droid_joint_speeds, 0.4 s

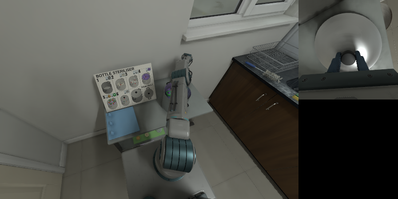R joints 27 81 -27 31 29 71 -22, 661 -399 48, 0 0 -100, -33 -94 0, 35. Torso joints 556. Base. Head -18 52. Camera -5 126 780, 58 -19 -79, -31 -95 0

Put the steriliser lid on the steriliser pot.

[-0.02, -0.13, 0.00, 0.11, -0.02, 0.03, -0.02, 0.80, 0.000, 0.000, 0.000, 0.000, 0.00, 0.00]
